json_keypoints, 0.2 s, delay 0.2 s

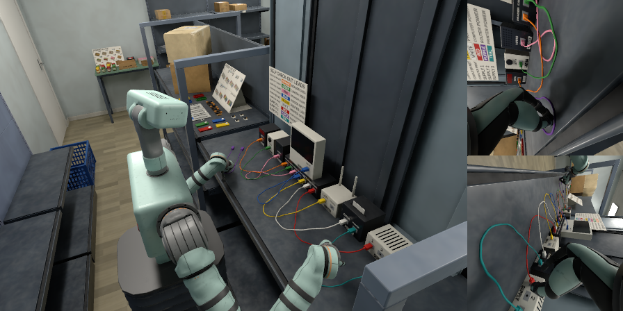R 456 -332 120, 68 -14 -72, 21 98 0, 14, tips 12 20 105, 13 58 105, 5 36 62. L 334 407 13, -17 55 -82, -95 -31 -1, 0, tips 10 -39 104, 16 -43 106, 5 -38 53. Base. Camera -13 -774 882, 27 80 -53, 93 -36 -7
{"right": {"points": [374.3, -314.8, 206.1, 452.0, -348.8, 119.5, 459.1, -315.2, 119.5], "thumb": [12.3, 20.3, 104.7], "index": [12.9, 58.1, 105.1], "middle": [5.0, 36.4, 62.1]}, "left": {"points": [354.4, 340.8, 111.4, 324.1, 403.7, 13.3, 343.1, 410.0, 13.5], "thumb": [9.8, -38.8, 103.8], "index": [16.0, -43.1, 105.6], "middle": [5.4, -37.5, 52.9]}, "base": [0.0, 0.0, 0.000]}

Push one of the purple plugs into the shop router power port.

{"right": {"points": [374.5, -314.5, 206.3, 452.1, -348.7, 119.7, 459.3, -314.8, 119.6], "thumb": [12.5, 20.3, 104.7], "index": [12.9, 58.0, 105.3], "middle": [5.1, 36.0, 62.0]}, "left": {"points": [355.0, 339.4, 111.5, 324.1, 401.7, 13.2, 343.1, 408.0, 13.3], "thumb": [14.3, -47.8, 100.0], "index": [16.4, -30.8, 100.3], "middle": [5.4, -37.5, 52.8]}, "base": [0.1, 0.0, 0.000]}
